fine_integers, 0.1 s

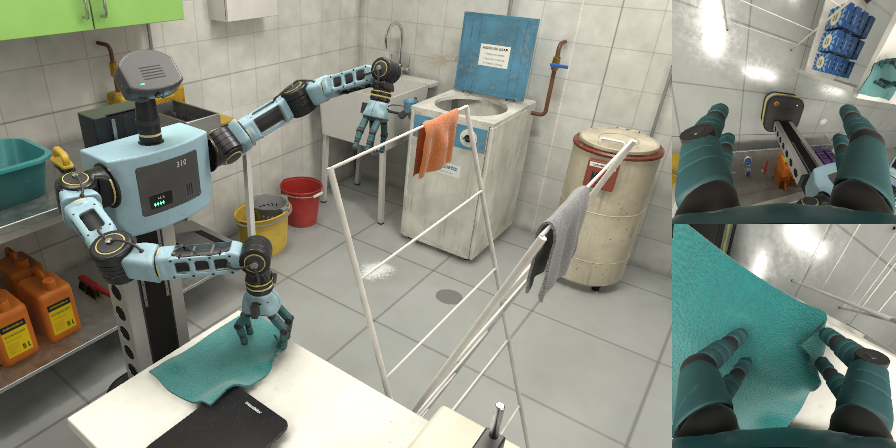R 596 -116 880, 5 2 -100, 89 45 5, 74, tips 18 -46 131, 19 45 131, -19 44 131, -19 -46 131. L 468 450 1155, 3 -33 -94, 22 -92 33, 112, tips 19 66 131, 19 -66 131, -19 -66 131, -19 66 131. Camera 1311 -775 1701, -54 69 -48, 78 63 2
59583,-11646,87998,16261,26517,688,7425,1850,-4563,13118,1857,4482,13129,-1857,4424,13124,-1857,-4555,13115,46792,45039,115463,27829,3183,-155,11170,1857,6610,13105,1857,-6611,13103,-1857,-6611,13102,-1857,6613,13102

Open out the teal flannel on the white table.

59913,-11461,87940,16271,26520,706,8082,1850,-4949,13115,1857,4766,13123,-1857,4863,13119,-1857,-4987,13110,46808,45021,115464,27831,3182,-159,11170,1857,6609,13105,1857,-6611,13103,-1857,-6611,13102,-1857,6613,13102
